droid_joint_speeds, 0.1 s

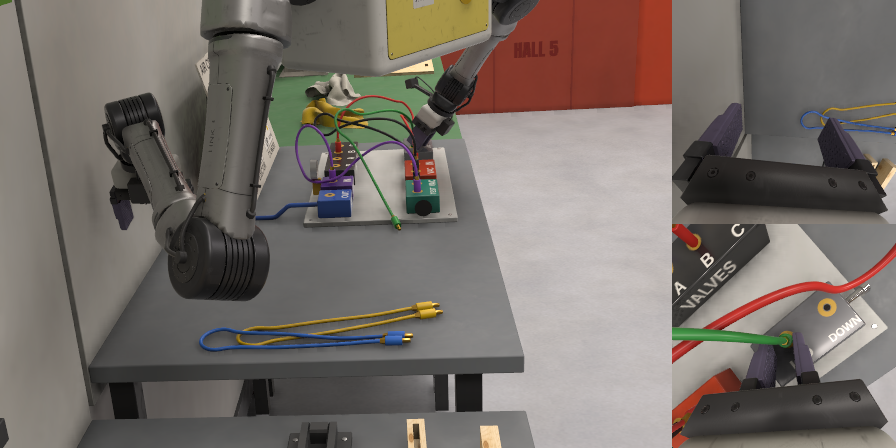R joints 25 69 -69 54 155 -20 -77, 417 -685 73, 58 5 -81, 8 -100 -1, 23. L joints -11 23 -10 134 31 -104 -32, 308 223 188, 13 -20 -97, -86 -51 -1, 94. Torso joints 545. Base. Camera -772 1081 665, 60 -72 -35, -78 -62 -6

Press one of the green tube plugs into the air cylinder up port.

[-0.05, 0.13, 0.01, 0.18, 0.01, 0.06, 0.04, 0.75, 0.00, 0.00, 0.00, 0.00, 0.00, 0.00, 0.00, 0.00, 0.000, 0.000, 0.000, 0.00]
